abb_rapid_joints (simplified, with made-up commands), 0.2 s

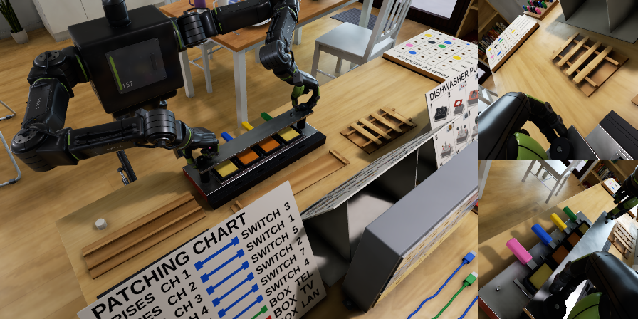R joints 86 22 -78 84 113 -74 -48, 452 20 121, 0 0 -100, -31 95 0, 32, tips 15 23 124, 24 70 125, 6 71 125, -10 40 66, -21 39 60. L joints 119 65 -118 115 70 -105 125, 426 401 120, 1 -1 -100, -15 -99 1, 25, tips 13 -27 123, 23 -67 124, 6 -67 123, -10 -40 64, -21 -39 58. Torso joints 405. Base. Camera 1068 -205 767, -61 34 -71, 53 85 -5
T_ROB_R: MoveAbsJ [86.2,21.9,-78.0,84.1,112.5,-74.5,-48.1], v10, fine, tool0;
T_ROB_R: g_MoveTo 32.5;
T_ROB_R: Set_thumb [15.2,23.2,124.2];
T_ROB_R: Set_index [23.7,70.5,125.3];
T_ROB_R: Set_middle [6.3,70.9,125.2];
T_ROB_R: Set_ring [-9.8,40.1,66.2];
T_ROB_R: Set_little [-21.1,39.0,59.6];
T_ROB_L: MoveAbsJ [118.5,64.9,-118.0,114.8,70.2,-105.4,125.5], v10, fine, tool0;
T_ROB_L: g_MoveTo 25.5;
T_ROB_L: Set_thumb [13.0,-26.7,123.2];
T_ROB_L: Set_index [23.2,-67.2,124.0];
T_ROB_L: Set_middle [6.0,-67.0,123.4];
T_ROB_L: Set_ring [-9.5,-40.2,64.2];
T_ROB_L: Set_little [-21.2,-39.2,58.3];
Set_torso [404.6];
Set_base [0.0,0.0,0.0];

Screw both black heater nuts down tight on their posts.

T_ROB_R: MoveAbsJ [86.3,21.2,-77.9,83.1,112.9,-75.9,-50.2], v20, fine, tool0;
T_ROB_R: g_MoveTo 23.6;
T_ROB_R: Set_thumb [15.7,30.8,123.2];
T_ROB_R: Set_index [23.2,65.7,124.8];
T_ROB_R: Set_middle [6.3,66.7,124.2];
T_ROB_R: Set_ring [-9.8,40.2,65.4];
T_ROB_R: Set_little [-20.8,38.9,59.7];
T_ROB_L: MoveAbsJ [118.0,64.3,-117.9,113.9,71.0,-106.7,127.3], v20, fine, tool0;
T_ROB_L: g_MoveTo 6.6;
T_ROB_L: Set_thumb [17.3,-51.5,115.3];
T_ROB_L: Set_index [22.0,-57.4,121.9];
T_ROB_L: Set_middle [5.7,-57.3,121.1];
T_ROB_L: Set_ring [-9.5,-40.2,61.5];
T_ROB_L: Set_little [-20.2,-39.2,55.3];
